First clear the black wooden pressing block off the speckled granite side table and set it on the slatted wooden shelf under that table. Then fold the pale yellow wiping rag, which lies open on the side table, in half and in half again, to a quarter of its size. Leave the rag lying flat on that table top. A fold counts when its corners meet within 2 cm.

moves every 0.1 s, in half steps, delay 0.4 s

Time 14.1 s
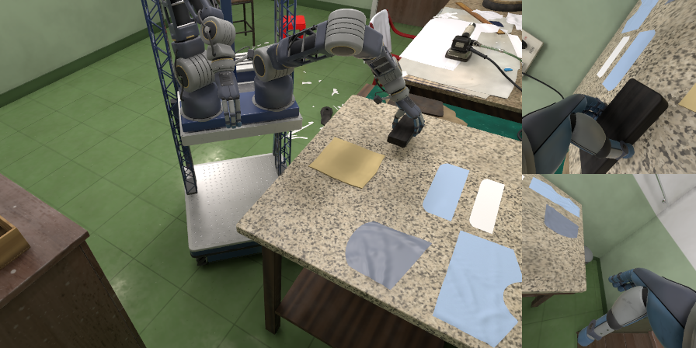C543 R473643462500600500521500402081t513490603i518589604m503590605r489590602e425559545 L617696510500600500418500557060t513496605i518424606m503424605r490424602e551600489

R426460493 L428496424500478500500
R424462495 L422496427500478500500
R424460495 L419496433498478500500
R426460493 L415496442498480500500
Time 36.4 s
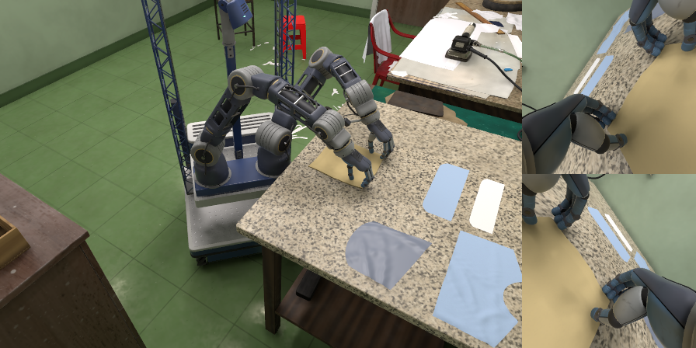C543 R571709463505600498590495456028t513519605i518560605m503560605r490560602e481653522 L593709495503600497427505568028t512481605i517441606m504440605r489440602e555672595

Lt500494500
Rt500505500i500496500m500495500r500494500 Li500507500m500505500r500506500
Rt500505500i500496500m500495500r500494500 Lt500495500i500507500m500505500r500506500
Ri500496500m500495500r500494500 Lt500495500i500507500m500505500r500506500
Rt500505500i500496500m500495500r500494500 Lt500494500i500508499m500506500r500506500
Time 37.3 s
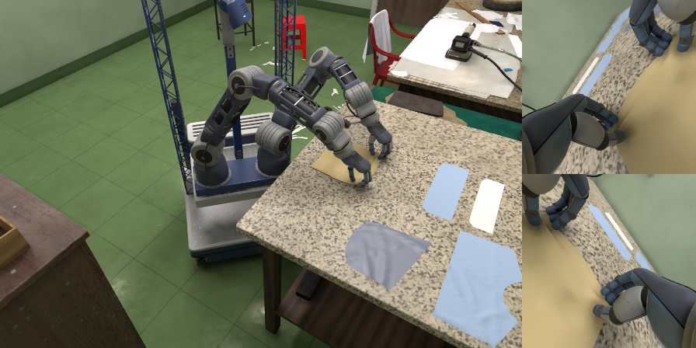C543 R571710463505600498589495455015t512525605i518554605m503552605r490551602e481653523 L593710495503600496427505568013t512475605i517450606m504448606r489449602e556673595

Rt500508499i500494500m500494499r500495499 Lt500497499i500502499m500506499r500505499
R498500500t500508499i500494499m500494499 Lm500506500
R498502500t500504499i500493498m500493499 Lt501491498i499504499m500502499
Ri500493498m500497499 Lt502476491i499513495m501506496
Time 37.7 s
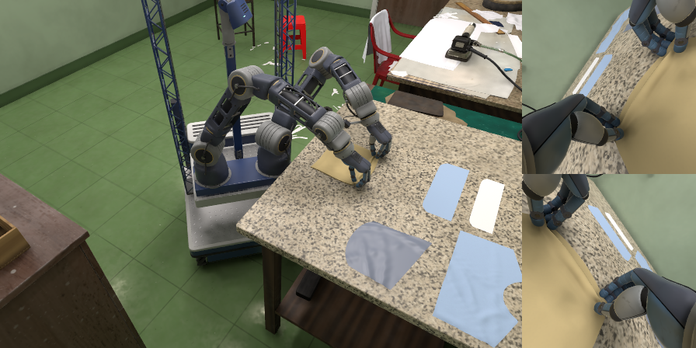C543 R571710463505600498589495455007t512528605i518549606m503547606r489543603e481653523 L593710495503600496427505568003t512471606i518456606m504454606r489456603e556672595

R498502500t500507498i499497499m500497498 Lt504464481i498521490m501509493
Rt502521493i499492496m501494496 Lt505460477i496523488m501512493
Rt504534484i498484492m501490494
Rt506542475i498478488m501487492 Li496523487
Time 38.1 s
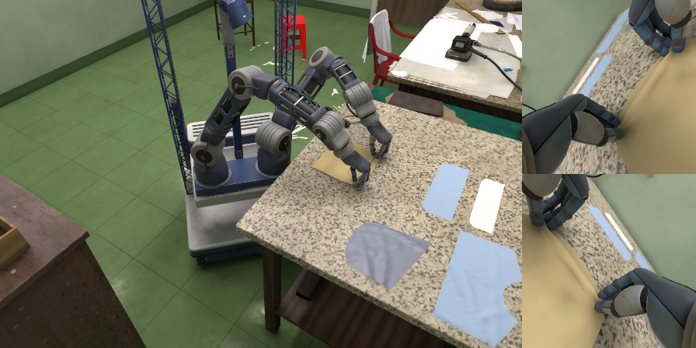C543 R571709463505600498589495455002t512530606i518545606m503543607r489539602e481653523 L593710495503600496427505568002t513471605i518456606m503458606r489461602e556672595

L500504502
hold
Rt506540476i498477488
hold
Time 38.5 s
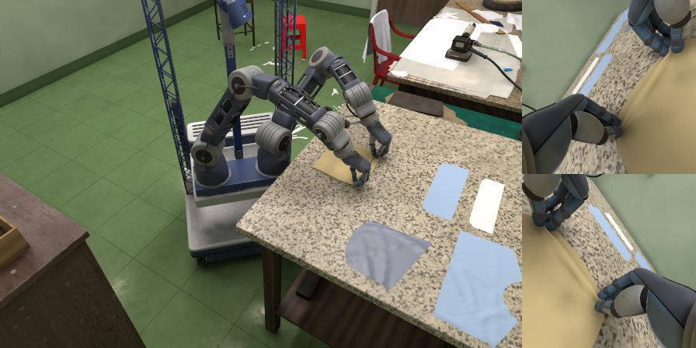C543 R571709463505600498589495455000t512531606i518544606m503543606r489539602e481653523 L593710495503600496427505568000t512468605i519457606m503458605r489461602e556672595

hold
R494492503 L497494505
R489482506498500498500 L491482509500500498500
R483470509 L486470512t506462477
R480462513500500498500 L480462513497500496500
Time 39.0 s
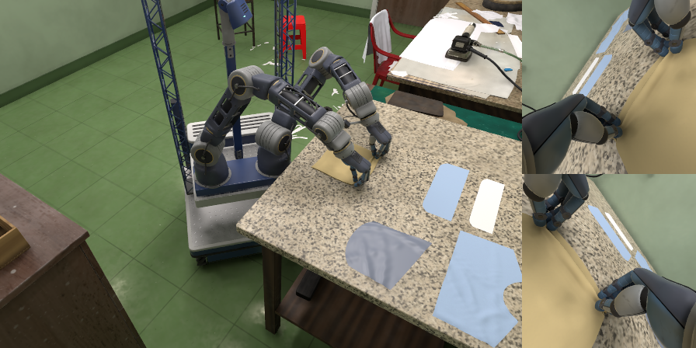C543 R571709463505600498589495455000t513532605i518545606m505543606r489539602e481653523 L593710495503600496427505568000t512468605i519457606m502458605r489461602e556672595

R472456518499500496500 L474456518
R465454521497500494500 L467454523495500497500
R456458529495500491500 L456458531493500493500
R446468534492500487500 L449470536490500489500
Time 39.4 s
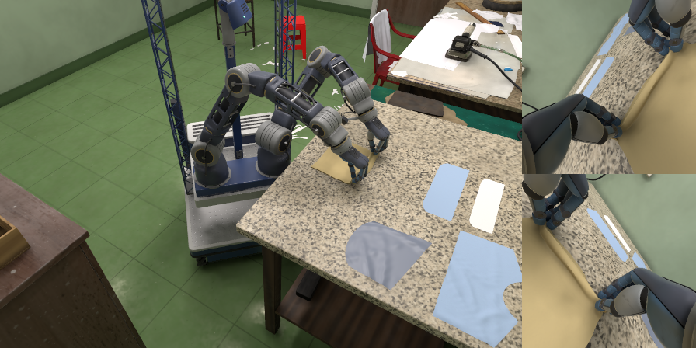C543 R569705464506600497589494455000t513532605i518545606m505543606r489539602e479651524 L591705497504600496427506568000t512468605i519456606m502458605r489461602e554672596

R441488537492500485500 L443490539488500488500
R441508537492500485500m500486492 L441508541488500488500e480544558
R448522534494500487500 L449522536490500489500i496524487e511562547
R458530528495500491500 L460530528493500493500e515558536
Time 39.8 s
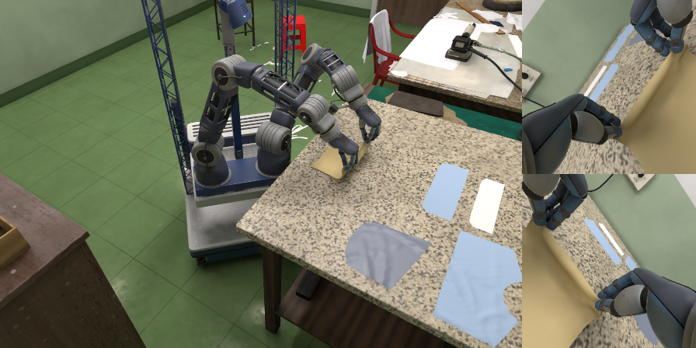C543 R561696470512599494589487456000t513532605i518545606m505543606r489539602e468646528 L583696502509599491427513567000t512468605i519456606m502458605r489461602e548672602

R467532521497500494500 L469532523495500497500e514546524
R474528516 L474528518498500498500e507534519
R480522513500500498500 L482522513500500498500e498520514
R485516510 L487516510
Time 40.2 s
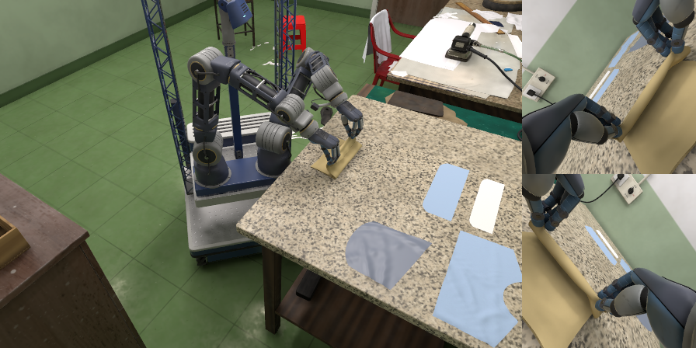C543 R549699477522597489586475456000t513533605i518545606m503543606r489539602e448641530 L571699509518597483429525566000t512468605i519456606m502457606r489461602e544681614

R493508505 L493508507m502513493
hold
hold
Rt505538477 Lt506463478m501512493
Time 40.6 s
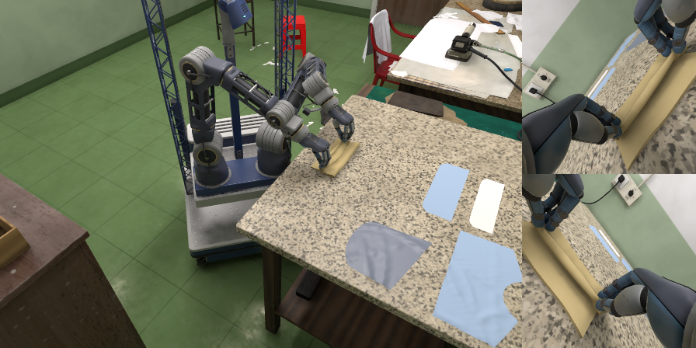C543 R544705480525596488586472457000t513533605i518545606m503543606r489539602e441641530 L567705513520596481429527565000t512467605i519456606m502457606r489461602e545688618

Rt503526487i498487494m501495496r499507502 Lt503475488i498513494m500504497r499493502
R498498500t501500498i500509500m500511500r498521502 Lt501502498i499493499m500486500r498480502
Rt500479500i501523500m501522500r498527501 Lt500521500i498477500m500475501r500474501
Rt500474500i502518499m501523499r501521499 Lt500526500i496474499m500479499r500481499
Ri501515499 Lm500486499r502492499
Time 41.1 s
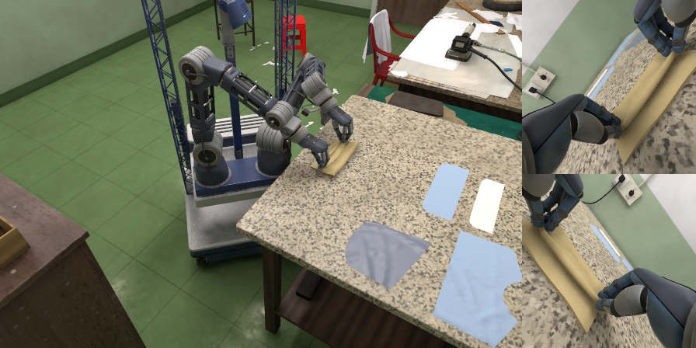C543 R544705480525596488586472457000t513533605i518545606m503543606r489539602e441641530 L566706513520596482429527565000t512468605i519456606m504457606r489461602e544689619

Rt500491499i500506499m500506499r502505499 L498498500t500508500i499493499m500495499r501494499
Rt500498500 Li500499500
hold
hold
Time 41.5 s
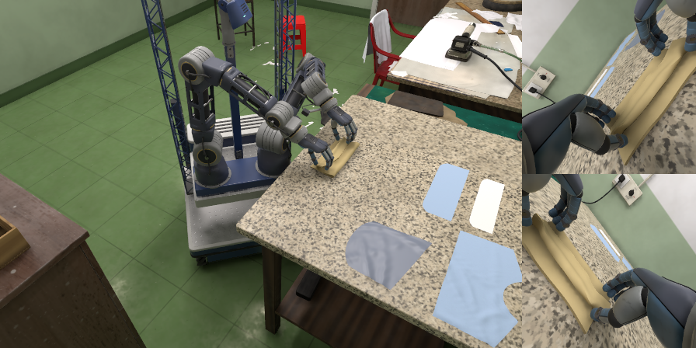C543 R543705480525596488586473457038t512514605i518565606m504566606r488566603e441641530 L566706513520596482429527565039t513486605i518434606m503435606r488436603e544689619

Ri500499500 Li500501500
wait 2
R500498500503500506500 L500498500505500505500
R502498500506500513500 L502498500510500511500
R502498500509500519500 L502500500512500514500
R502500500509500521500 L502502498514500516500
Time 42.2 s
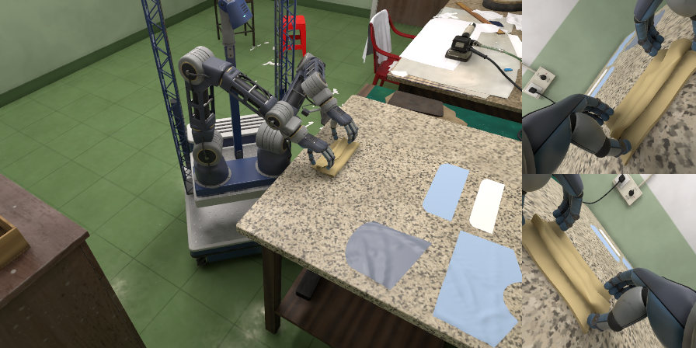C543 R543705480525596488586473457047t512510605i518569605m503569605r490569602e441641530 L566706513520596482429527565046t513491605i518431605m503431605r489431602e544689619

R504504497509500519500 L502504498516500516500
R504506499509500517500 L502504498514500516500
R502504500508500515500 L502504500510500513500
R500502500506500511500 L500502500507500507500
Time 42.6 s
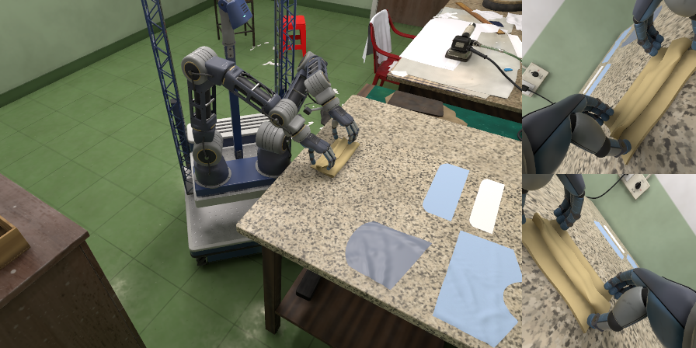C543 R544705480516598492588482456046t512510605i518568605m503569605r490569602e444641531 L566706513513598488428518567046t513490605i518431605m503431605r489431602e545686616

R491500507 L491500507505500503500
R482500513 L482500515
R473498520 L473498520
R467498525 L467498523
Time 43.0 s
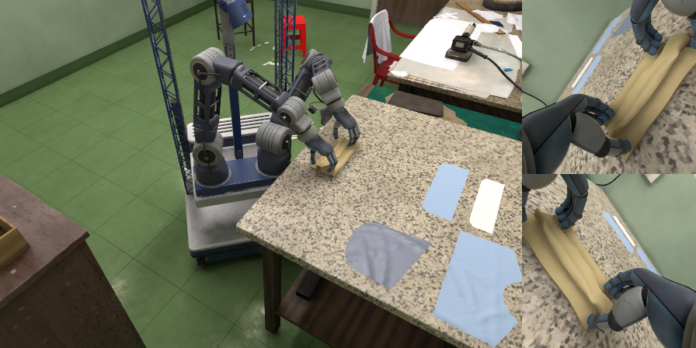C543 R544707480502600499589497455046t512510605i518568605m503569605r490569602e451641530 L566707513501600498427502568046t513490605i518431605m503431605r489431602e547682612

R464498528 L463500526e489516520
R462498528 L462498528e500524516
R465490525 L465490525e500518514
R471480520 L471480520
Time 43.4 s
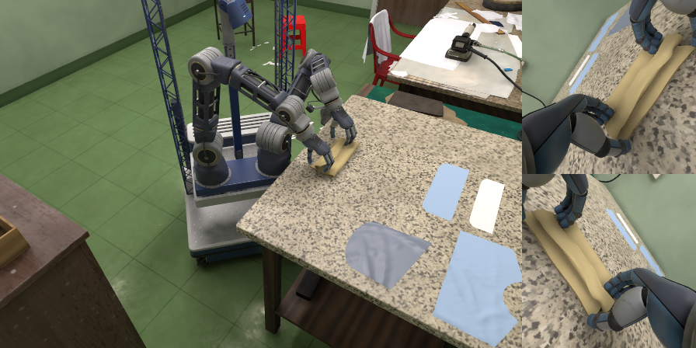C543 R540707482500600500589500455046t512510605i518568605m503569605r490569602e447641531 L563707515500600500427500568046t513490605i518431605m503431605r489431602e546682613

R484464516 L480466515
R500452512500498500500 L492452511
R512458510500488500500 L495440519e507494491
R518474513500478500500 L492434529e505500495
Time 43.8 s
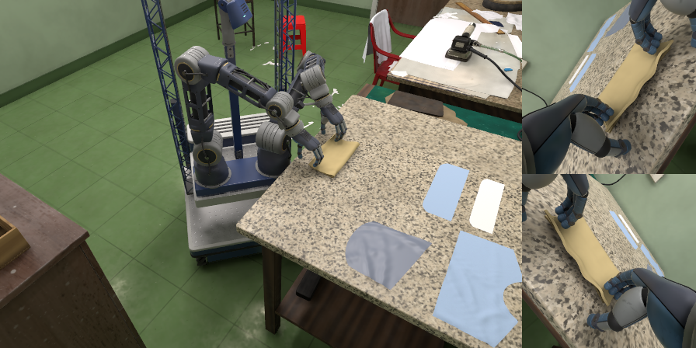C543 R532706488500600500589499455046t512510605i518568605m503569605r490569602e436640531 L555706521500600500426500568046t513490605i518431605m503431605r489431602e544686617

R522488515500470500500 L490434540e502502500
R525494517502466498500 L490436544e500502502
R527498518502464498500 L492446542e494498503
R529500520500464498500 L491456536e490496503
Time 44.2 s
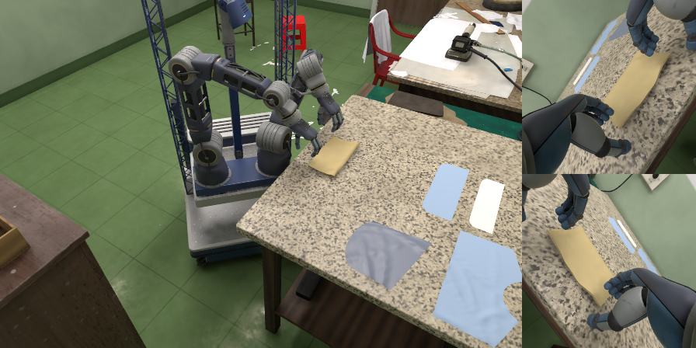C543 R532698491500600500591499459046t512510605i518568605m503569605r490569602e433641531 L552696524500600500426500568046t513490605i518432605m503431605r489431602e543685617

R531498522500464498500 L494466527e500498498
R533498521500464498500 L495476519e509500495
R533498521500462498500 L498486510
R531498522502462498500
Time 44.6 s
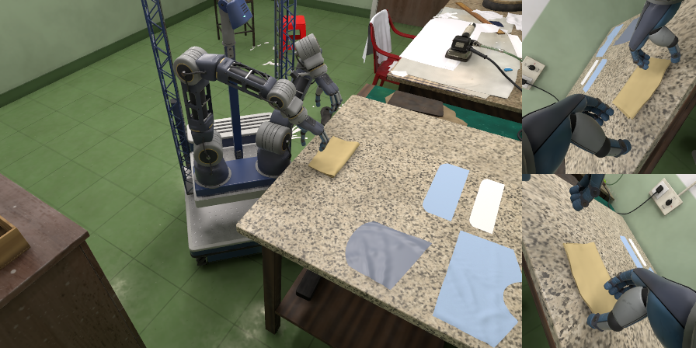C543 R537696495501600501598499482046t512510605i518568605m503569605r490569602e438641530 L550683533500600500427500568046t513490605i518432605m503431605r489431602e543685617

R531498520502464498500
R531498520500464498500 L498500500
R531500522500464498500
R531500522500464498500
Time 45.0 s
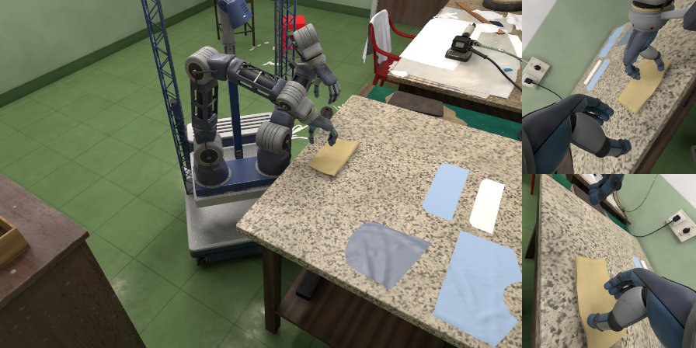C543 R545696499502600501599498511046t512510605i518568605m503569605r490569602e447641531 L549677538500600500427500568046t513490605i518432605m503431605r489431602e543684616

R531498522500464500500e559516501
R531498522502464500500e559518501
R531500522502464498500e556520496
R529500518500464498500
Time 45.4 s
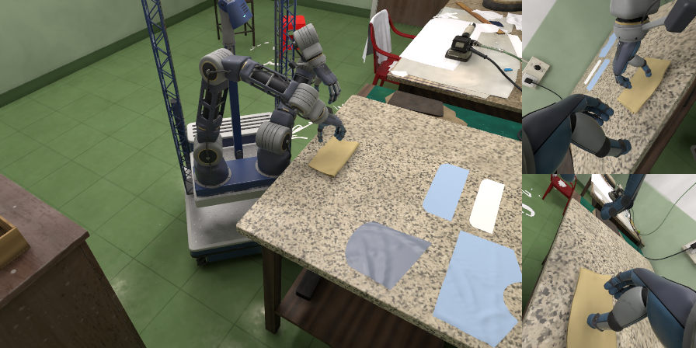C543 R552696504503600502592496538046t512510605i518568605m503569605r490569602e459643532 L549678538500600500426500568046t513490605i518432605m503431605r489431602e543684616

R522500515500466498500
R516500512502468498500
R516502510502474500500
R516508512500482500500
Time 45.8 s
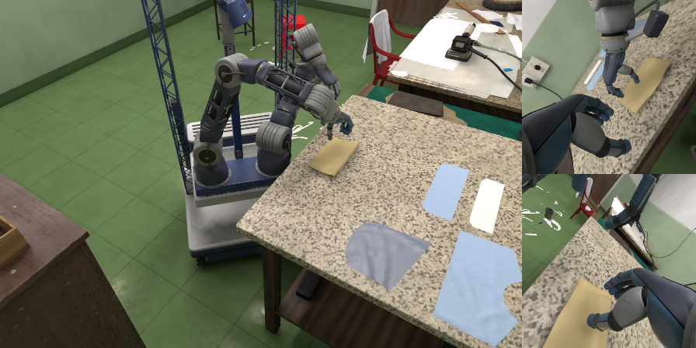C543 R559696508503600503578495562046t512510605i518568605m503569605r490569602e471647531 L549678538500600500426500568046t513490605i518432605m503431605r489431602e543684616

R514516510
R509522509
R505514505
hold
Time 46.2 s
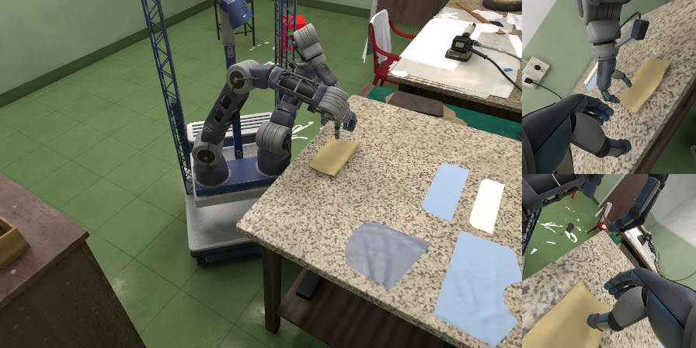C543 R564696511503600505561494579046t512510605i518568605m503569605r490569602e481651529 L549678538500600500426500568046t513490605i518432605m503431605r489431602e543684616

hold
hold
R491512505500498500500t500505500i500495500m500495500r500495500
R485526508500494500500
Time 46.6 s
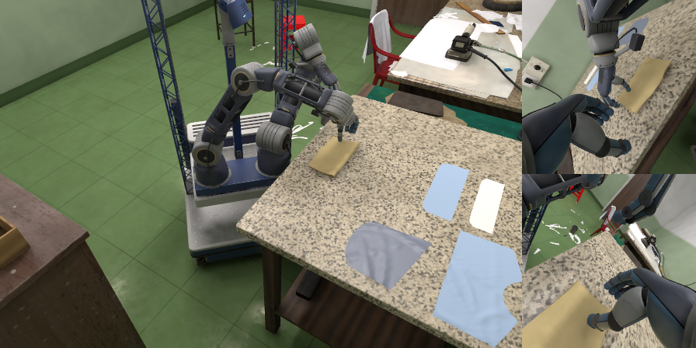C543 R566700513503600505558495581046t512510605i518568605m503569605r490569602e483653529 L549678538500600500426500568046t513490605i518432605m503431605r489431602e543684616

R487530508i500495500m500495500r500495500
R489528506500496500500t500500499i500499500m500500501r500497500
R493522505t501510498i500494499m500498499
R498516502t500503500i500499500m500498500
R500508502t501512498i500493499m500496499r500495500
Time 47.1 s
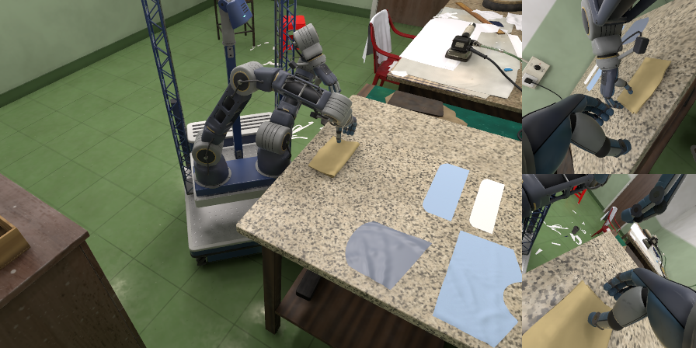C543 R565703514503600505556495583040t512513605i518565605m503565605r490565602e482652529 L549678538500600500426500568046t513490605i518432605m503431605r489431602e543684616

Rt501518495i499489498m500493499r500493500
R498500500t501515496i499491498
Rt500505500i500496500r500495500
Rt500497502r500495500
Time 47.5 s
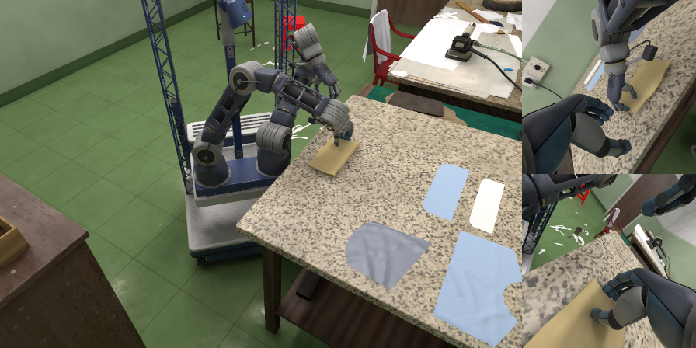C543 R564709515503600505555495584030t513519604i518560605m504563605r490563602e482652529 L549678538500600500426500568046t513490605i518432605m503431605r489431602e543684616

Rt500496502i500500501m500499501
Rt500496501m500498501r500496500
hold
Rt499497501r500497500
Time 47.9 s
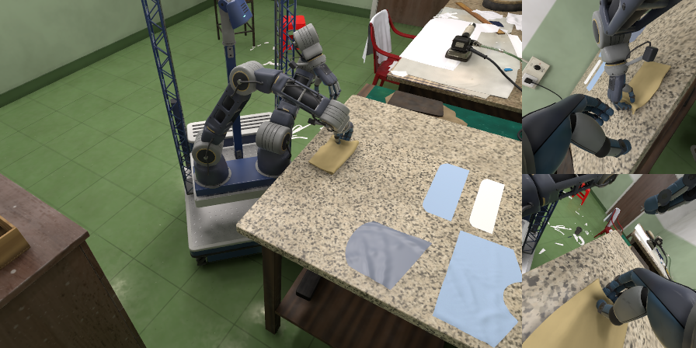C543 R564709514503600505555495584010t513532601i517552604m504556604r490556603e482652529 L549678538500600500426500568046t513490605i518432605m503431605r489431602e543684616

R498502500t499497501
hold
R500502502
Rt500497501i501501500
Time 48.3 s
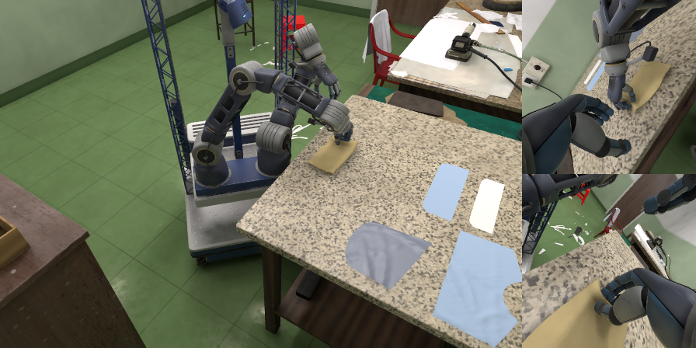C543 R564709514503600505555495584013t513528603i517553605m504554605r490551603e482652529 L549678538500600500426500568046t513490605i518432605m503431605r489431602e543684616

hold
hold
Rt500503500i500498500m500499500
Rt501515496i499491498m500495499
Rt503526488i499484494m500492497
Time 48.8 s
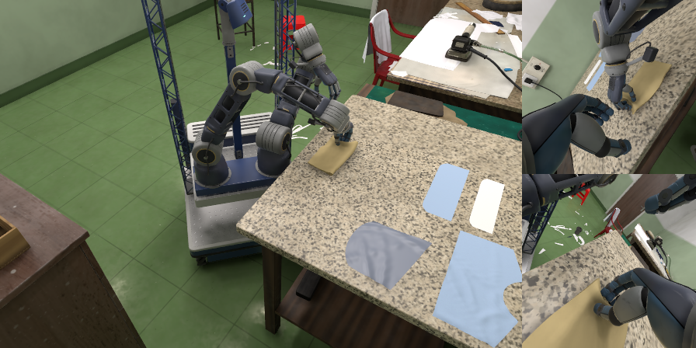C543 R564709515503600505555495584015t513526604i518553605m504554605r490549603e482652529 L549678538500600500426500568046t513490605i518432605m503431605r489431602e543684616

R498504500t504530483i499481492m500489496r500498499
Ri499482492r500497499
Rt504525486
Ri498482492m501491497r500498500
Rt503526485i496482492m501491496r500497500
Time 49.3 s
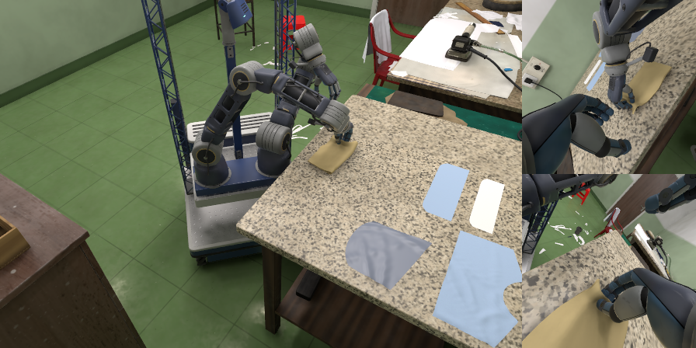C543 R564709515503600505555495584002t513535602i517549604m503550604r490549603e482652529 L549678538500600500426500568046t513490605i518432605m503431605r489431602e543684616

Ri496481492m501491496
Rt503526484i498480491m500491496
Rt503527484m500490496r500498500
R498496500i498480490
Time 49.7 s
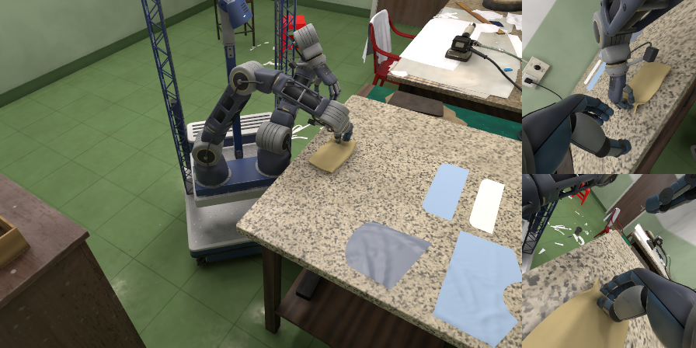C543 R564709515503600505555494584000t514536601i519548604m503548604r490546602e482652529 L549678538500600500426500568046t513490605i518432605m503431605r489431602e543684616

R495490497t504528484i499479490r500498500
R493482493502500498500
R490470489m501490495
R488462486502500498500t504529482i499478489r500498500
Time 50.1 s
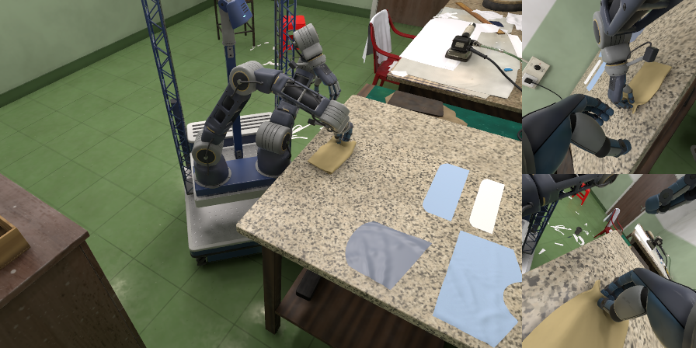C543 R563709515503600505555494584000t513536602i517548605m503547604r490544602e482652529 L549678538500600500426500568046t513490605i518432605m503431605r489431602e543684616

R483456480504500497500m502489495
R476454473507500495500
R468456464513500492500
R463466457517500489500
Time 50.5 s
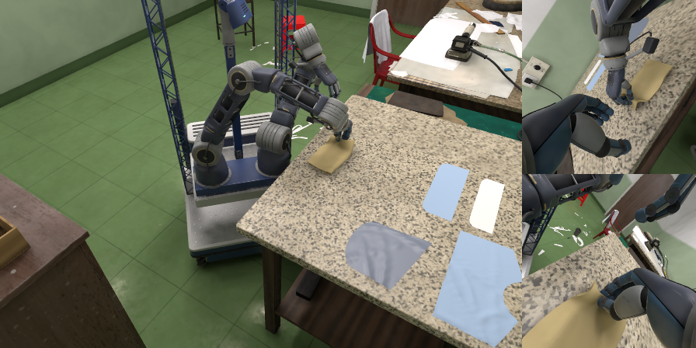C543 R562705513504600506555493584000t513536602i518548605m502547605r490542602e481651528 L549678538500600500426500568046t513490605i518432605m503431605r489431602e543684616

R458484452518500487500
R458502452520500487500
R463520457517500489500
R471528466511500492500
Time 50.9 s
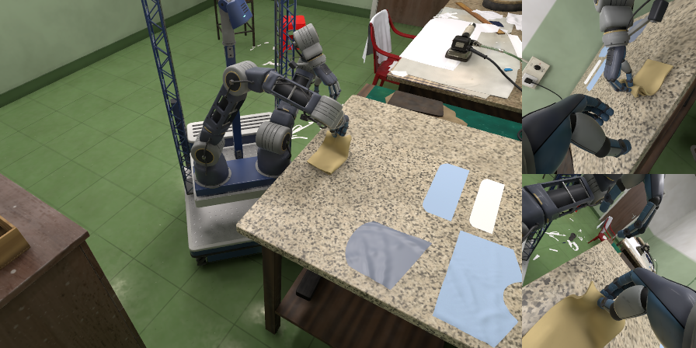C543 R556695506508599513554484583000t513536602i517548605m504547605r490541602e477650525 L549678538500600500426500568046t513490605i518432605m503431605r489431602e543684616

R478530475505500495500i499478489e507504491
R483526482504500497500
R486520488
R491514491
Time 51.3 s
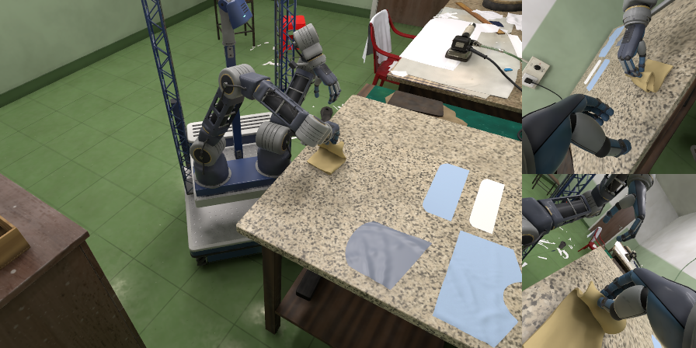C543 R549697496517595526552469579000t513537602i517548605m504547605r490541602e474650519 L549678538500600500426500568046t513490605i518432605m503431605r489431602e543684616

R495506497
hold
hold
Rt504527484i499479490m499490495r500501500
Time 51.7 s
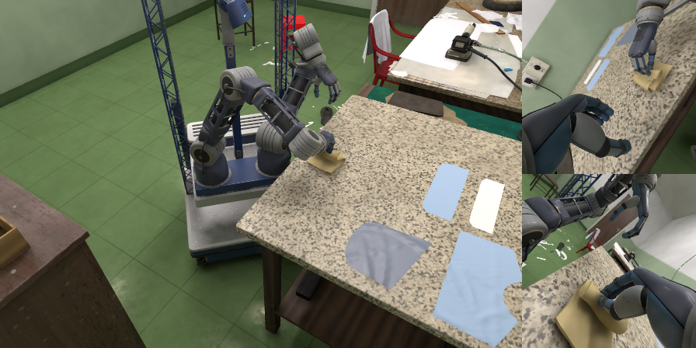C543 R545702492519594529552466579000t514537602i518548605m505547605r490541602e475650517 L549678538500600500426500568046t513490605i518432605m503431605r489431602e543684616

Rt501511494i499492496m499501498r499509501
Rt499485502i500513500m500513500r499524501
Rt499470502i501520500m501524500r499526500
Rt500468502i501525500m500521501r501517499
Rt500480500i500515500m500514500r501510499
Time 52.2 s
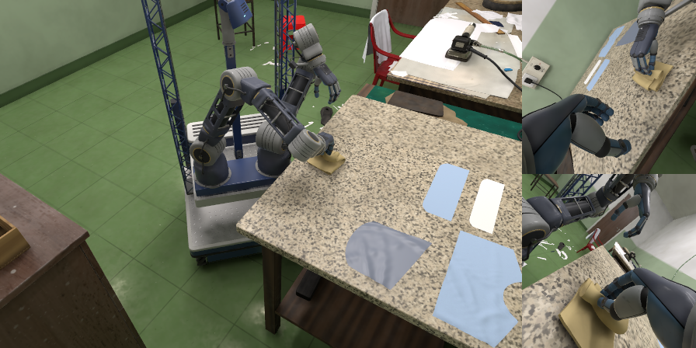C543 R545703492519594529552466579000t513536602i517548605m503547605r490542602e475650517 L549678538500600500426500568046t513490605i518432605m503431605r489431602e543684616

Rt500493500i500506500m500505500r501506499
Rt500499500
Rt500501500
Rr500501500
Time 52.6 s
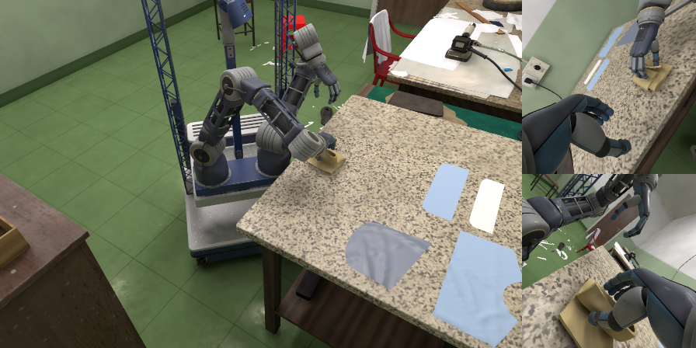C543 R545703492519594529552466579049t512509605i518571606m503570606r489568603e475650517 L549678538500600500426500568046t513490605i518432605m503431605r489431602e543684616

hold
R500496502494500503500
R500496502487500508500
R500498502483500511500
R501500504482500513500
